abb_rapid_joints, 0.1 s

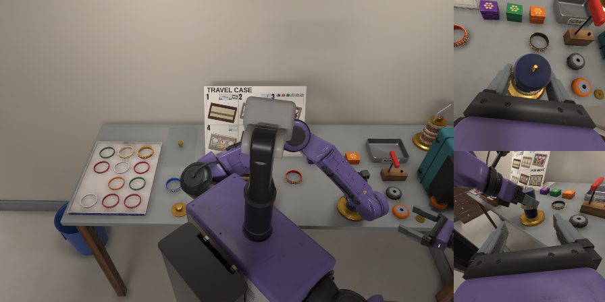R joints 82 45 73 59 152 92 -138, 583 -179 877, -8 98 -21, 100 8 0, 94. L joints 114 -14 46 80 -69 -89 -24, 568 1 843, 58 45 -68, 61 -79 0, 69. Torso joints 672. Base. Camera -271 -296 1858, 44 55 -71, 76 -65 -2
T_ROB_R: MoveAbsJ [81.8,44.7,72.9,59.4,152.0,91.6,-138.0], vmax, fine, tool0;
T_ROB_R: g_MoveTo 94.0;
T_ROB_L: MoveAbsJ [113.9,-14.2,46.0,79.9,-69.1,-89.4,-24.1], vmax, fine, tool0;
T_ROB_L: g_MoveTo 69.1;
Set_torso [671.6];
Set_base [0.0,0.0,0.0];

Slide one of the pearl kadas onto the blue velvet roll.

T_ROB_R: MoveAbsJ [81.9,44.8,72.9,59.5,152.0,91.6,-137.9], vmax, fine, tool0;
T_ROB_L: MoveAbsJ [112.4,-14.4,46.4,79.5,-70.8,-91.8,-22.0], vmax, fine, tool0;
T_ROB_L: g_MoveTo 66.7;
Set_base [0.1,0.0,0.0];
